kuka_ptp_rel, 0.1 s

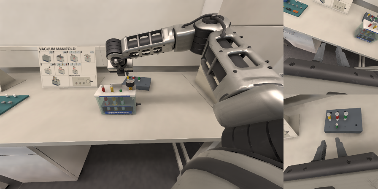R joints 119 39 -118 99 -114 78 93, 579 -258 171, 60 -37 -71, -52 -85 1, 28. L joints 95 93 -59 139 -84 66 27, 373 254 259, 71 -34 -62, -43 -90 0, 32. Torso joints 403. Base. Head -35 36. Camera 111 -51 392, 66 -47 -59, -58 -82 0

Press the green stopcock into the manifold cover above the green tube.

R: PTP_REL {A1 -1.90, A2 -0.04, A3 -1.10, A4 -2.70, A5 -1.21, A6 -1.88, A7 0.15}
L: PTP_REL {A1 0.08, A2 -0.09, A3 0.09, A4 -0.08, A5 0.09, A6 0.15, A7 0.01}
